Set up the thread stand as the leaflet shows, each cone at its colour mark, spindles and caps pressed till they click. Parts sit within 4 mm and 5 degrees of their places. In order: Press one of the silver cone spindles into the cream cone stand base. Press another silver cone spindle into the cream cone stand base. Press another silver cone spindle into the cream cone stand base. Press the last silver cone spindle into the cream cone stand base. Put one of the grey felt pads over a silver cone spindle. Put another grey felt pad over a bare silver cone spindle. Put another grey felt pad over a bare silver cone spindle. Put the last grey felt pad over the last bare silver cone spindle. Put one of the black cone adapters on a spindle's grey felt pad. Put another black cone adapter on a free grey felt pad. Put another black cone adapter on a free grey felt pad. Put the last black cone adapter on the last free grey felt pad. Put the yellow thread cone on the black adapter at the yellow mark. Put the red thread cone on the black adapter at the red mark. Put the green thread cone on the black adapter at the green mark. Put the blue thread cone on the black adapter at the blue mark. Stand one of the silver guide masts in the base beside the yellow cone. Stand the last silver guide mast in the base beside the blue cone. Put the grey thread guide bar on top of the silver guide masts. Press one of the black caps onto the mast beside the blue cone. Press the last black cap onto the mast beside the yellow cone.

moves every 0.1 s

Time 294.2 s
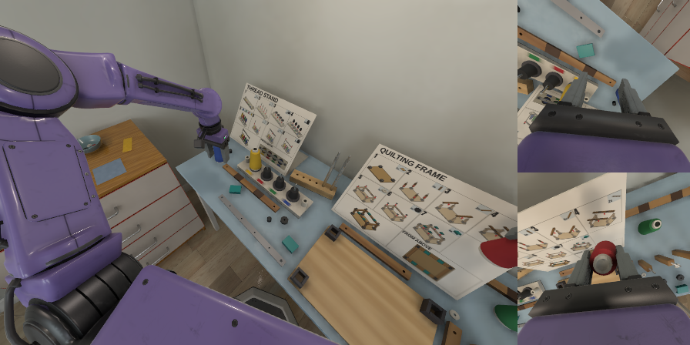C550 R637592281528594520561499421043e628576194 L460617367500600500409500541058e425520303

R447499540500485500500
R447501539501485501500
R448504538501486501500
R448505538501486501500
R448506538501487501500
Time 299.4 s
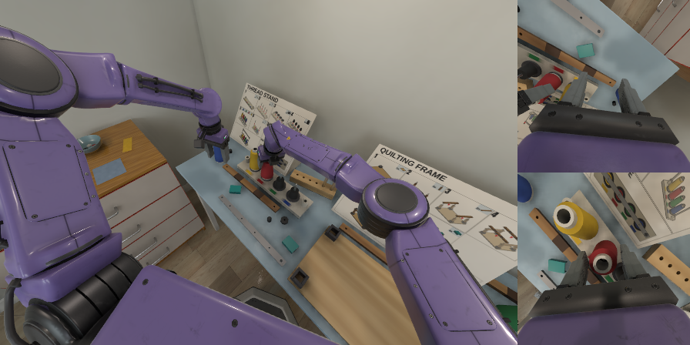C550 R507633376491594533596500528058e558570288 L460617367500600500409500541058e425520303

R503467497
R508458493
R520459484
R532467474
R542474467
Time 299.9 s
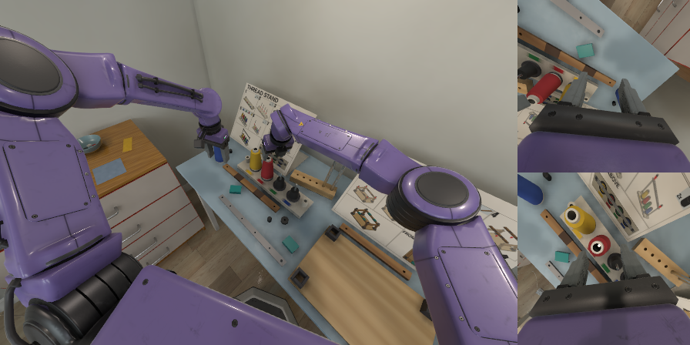C550 R512619372491594534596499528058e570559286 L460617367500600500409500541058e426520303

R546478463
R548479461
R548480461
R548480461
R548480461
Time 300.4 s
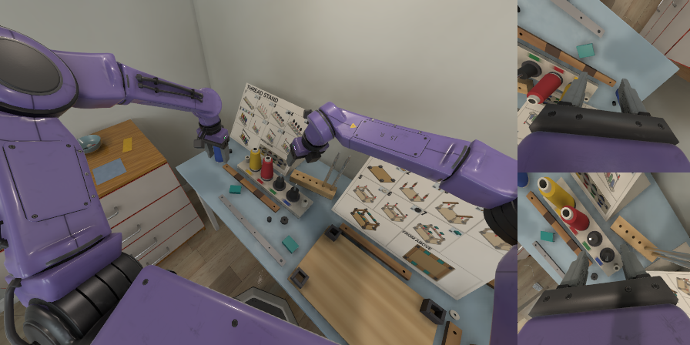C550 R535608354491594534596499528058e596550273 L460617367500600500409500541058e425520303

R548481461498499500500
R548483461
R549487461498497499500
R551490460497496499500
R552493460497495499500
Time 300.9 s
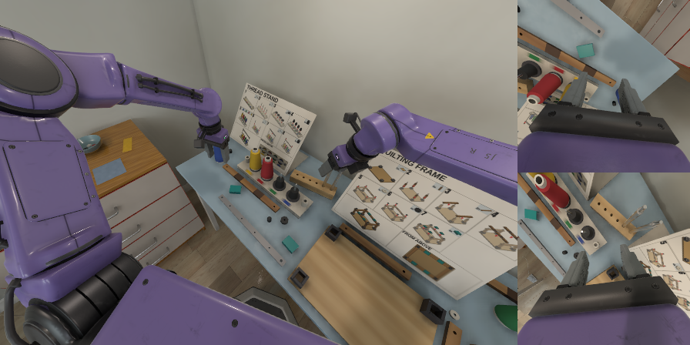C550 R557600336490594533595499531058e615547253 L460617367500600500409500541058e425520303

R552494461496495499504
R552494461496495498500
R552494461496495498497
R551494460497495498500
R551495460497495498500
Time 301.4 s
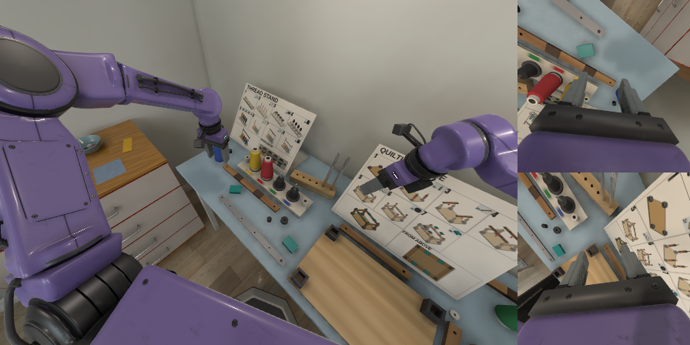C550 R580597318489595528592499538060e626551229 L460617367500600500409500541058e425520303

R552495461496495498500
R553495461496495499500
R552497461496495499500
R552500461497495499505
R552502462497495498500
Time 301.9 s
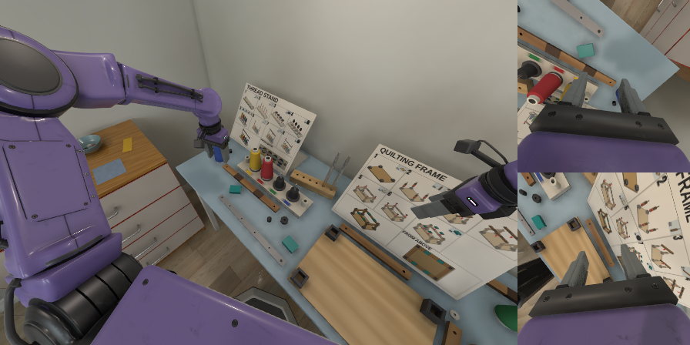C550 R604595301489597524589499546065e630562208 L460617367500600500409500541058e425520303

R553503462497495498496
R553503462497495498500
R553503461496495499500
R553503461496495499500
R554503461496496498500
